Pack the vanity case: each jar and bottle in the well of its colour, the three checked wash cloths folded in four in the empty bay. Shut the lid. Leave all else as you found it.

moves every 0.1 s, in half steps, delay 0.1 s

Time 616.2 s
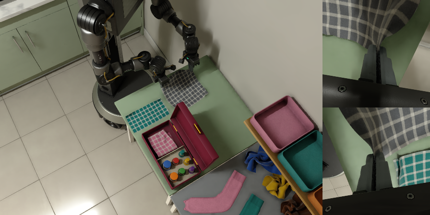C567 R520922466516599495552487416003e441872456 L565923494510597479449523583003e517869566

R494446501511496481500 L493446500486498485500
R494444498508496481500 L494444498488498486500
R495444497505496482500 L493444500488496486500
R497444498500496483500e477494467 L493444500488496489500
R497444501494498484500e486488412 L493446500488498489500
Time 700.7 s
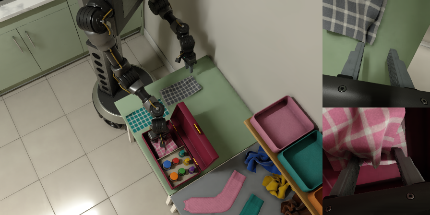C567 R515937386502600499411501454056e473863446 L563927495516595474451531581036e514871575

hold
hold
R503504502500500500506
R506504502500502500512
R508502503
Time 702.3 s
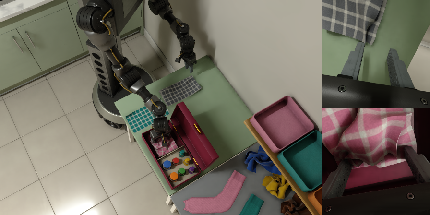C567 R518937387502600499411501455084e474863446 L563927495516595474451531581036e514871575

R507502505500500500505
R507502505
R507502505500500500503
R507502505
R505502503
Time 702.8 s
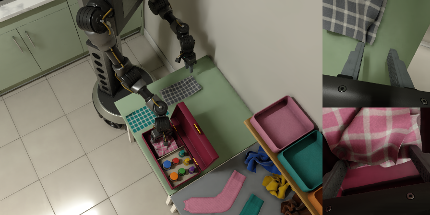C567 R520938388502600499411501455099e476862446 L563927495516595474451531581036e514871575

hold
R503502502
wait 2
R502500501
R502498501
R502494501
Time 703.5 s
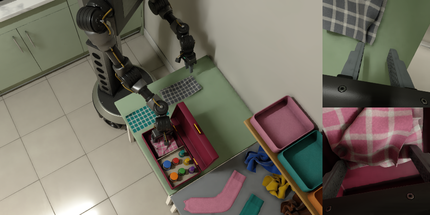C567 R520937388502600499411501455099e476862446 L563927495516595474451531581036e514871575

R500490500
R500486500
R498484499
R498480499
R496480499500500500495
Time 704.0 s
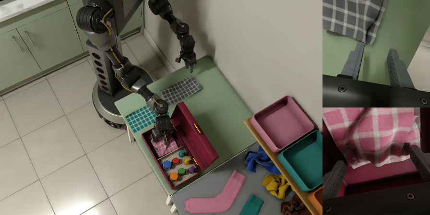C567 R520934388502600499411501455098e475863446 L563927495516595474451531581036e514871575

R494478498500498500500
R493478500499498502491
R493476500499498502500
R493478500500496500500
R493482500
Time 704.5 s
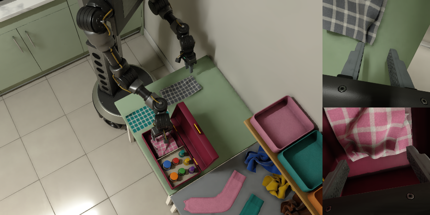C567 R519929388501600498411500454089e471864445 L563927495516595474451531581036e514871575

R494486501500498500497
R497490501
R499494502
R500496500
hold
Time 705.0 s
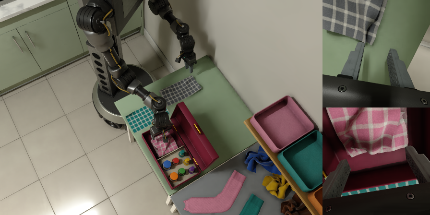C567 R518926388501600498412500452086e468865445 L563927495516595474451531581036e514871575

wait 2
R500502500
R502502501500498500495
R503506502
R508508503500500500491
R509512504500500500500
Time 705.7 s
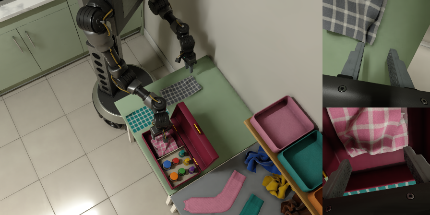C567 R518926388501600498412500452081e469865445 L563927495516595474451531581036e514871575

R510512502500498500495
R510514502
R510514502500500500495
R509514504
R508514503500498500500
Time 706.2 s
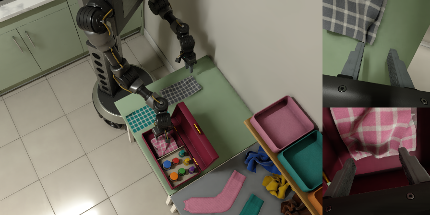C567 R521930389501600498413500451067e472864446 L563927495516595474451531581036e514871575

R506514502
R504514501
R503514499
R500514500
R500514500
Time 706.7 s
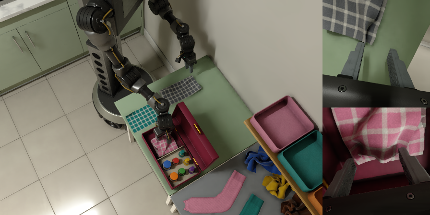C567 R522933389501600499413500451067e475863446 L563927495516595474451531581036e514871575

R500512500
R500510500
R500508500
R500508500
R500506500
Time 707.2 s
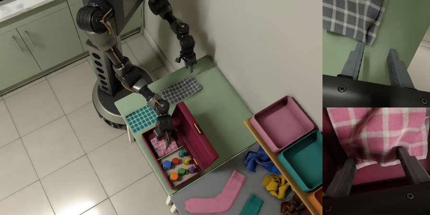C567 R522936389501600498413500451067e476862447 L563927495516595474451531581036e514871575

R500504500
hold
hold
R497502501500500500505
R494502498500502500510
R492500497
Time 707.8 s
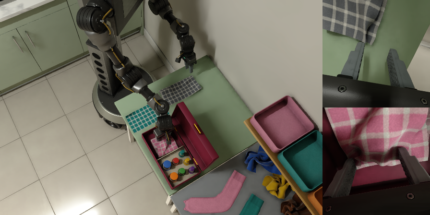C567 R522937389501600498413500451070e476862447 L563927495516595474451531581036e514871575

R493500495500502500506
R493502495
R495502497500502500505
R492500497
R492500497500502500506
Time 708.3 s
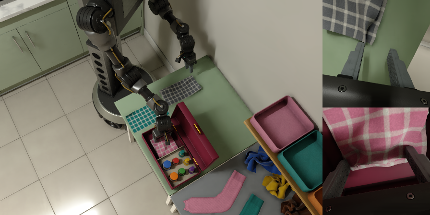C567 R521937389501600498412500452087e476862446 L563927495516595474451531581036e514871575

R492502497
R494502498502502501505
R494500498
R495500497500502500500
hold
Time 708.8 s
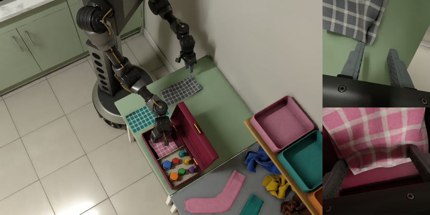C567 R519937388500600499412500453098e475863446 L563927495516595474451531581036e514871575

hold
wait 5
R497498501
R498494499
R500490500
R502484501
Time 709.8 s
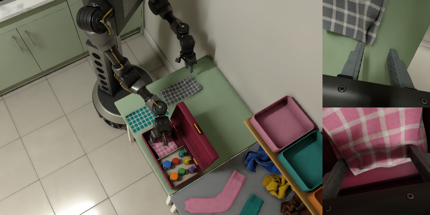C567 R519937388501600498411500454098e474863446 L563927495516595474451531581036e514871575

R500480500
R497478501
R498476499500500500496
R497476501
R496474502500498500500
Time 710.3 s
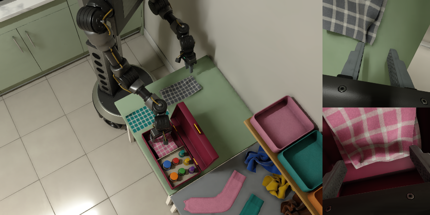C567 R518932388501600498411500454098e472864446 L563927495516595474451531581036e514871575

R495474504
R496474502500498500496
R496476502
R498480503
R499486502
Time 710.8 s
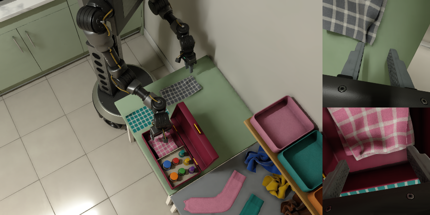C567 R518925388501600498412500452090e468865444 L563927495516595474451531581036e514871575

R500492500
hold
hold
hold
R496496502498498499500
R491492506498498499494
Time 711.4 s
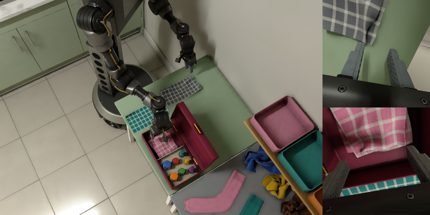C567 R517923388501600498412500452090e467865443 L563927495516595474451531581036e514871575

R483486510
R476482513501498498490
R463482518
R456484521
R468490514500498500500
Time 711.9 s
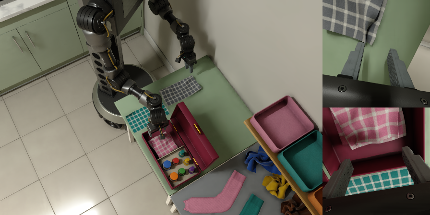C567 R512920391502600498413501451077e459867444 L563927495516595474451531581036e514871575

R487496505
Re496504512
R503500499502500501491
R484500509e484508523
R456498521501498498500
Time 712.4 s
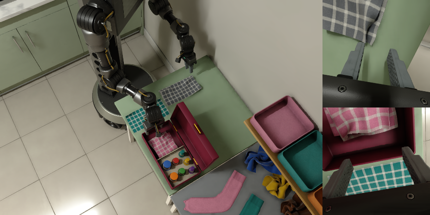C567 R508919393502600498413501450077e454869446 L563927495516595474451531581036e514871575

R452500523
R472498512
Re501502513
R489502505502500501491
R461504517503498499500
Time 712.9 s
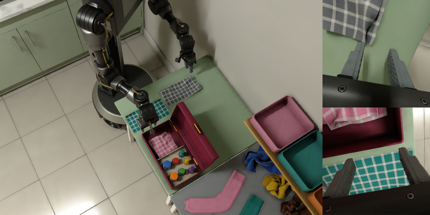C567 R501918396503600498414501449068e447871452 L563927495516595474451531581036e514871575

R437506527503498499494
R432510531504498498500
R438518530504498498495
R448526525
R456532521502500501494
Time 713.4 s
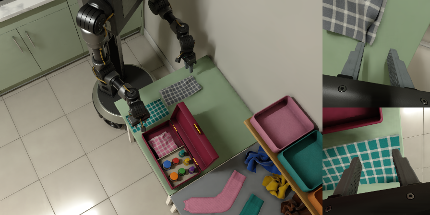C567 R488920403504600501415504448048e440872462 L563927496516595474451531581036e514871575

R463536515
R468536514501500498500
R474532513
R480524511
R488516506
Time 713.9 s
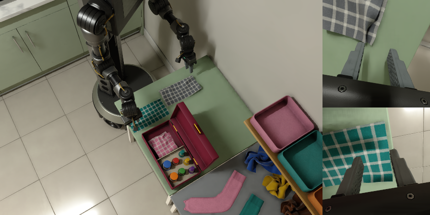C567 R478929407505600503415506448042e439872472 L563927495516595474451531581036e514871575

R494510501
hold
hold
hold
R501500503
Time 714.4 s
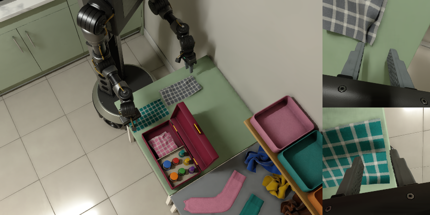C567 R477931408505600503415505448042e439872474 L563927495516595474451531581036e514871575

R499504504
R499508504
R498512506
R497514508
R497516508
